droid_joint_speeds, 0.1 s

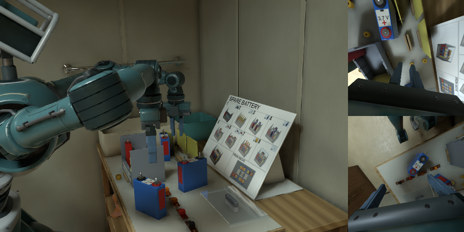R joints 122 55 -104 120 -68 91 -103, 366 -209 1002, -1 0 -100, 22 98 0, 110. L joints 105 22 -109 68 108 -83 -78, 566 137 932, -1 -1 -100, 85 -52 0, 20. Torso joints 323. Base. Camera 158 -999 1289, 32 92 -23, 94 -34 -5

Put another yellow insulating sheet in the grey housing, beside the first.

[-0.01, 0.00, -0.01, 0.01, -0.02, -0.02, 0.01, 0.00, -0.26, -0.40, -0.09, -1.28, 0.13, -0.09, 0.39, 0.82, 0.008, 0.000, 0.000, 0.00]
